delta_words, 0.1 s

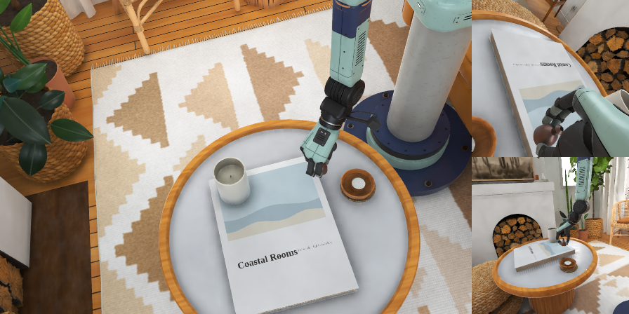R 92 1083 618, 0 100 0, -62 0 -79, 26, tips 15 26 124, 23 66 125, 6 66 126, -10 42 56, -22 42 51. Camera 1581, -11 85 52, 99 13 0

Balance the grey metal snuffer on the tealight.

R right 43 down 1 near 6 tipaway 0 close 15t500508499i499497500m500495499r500499501l500500500
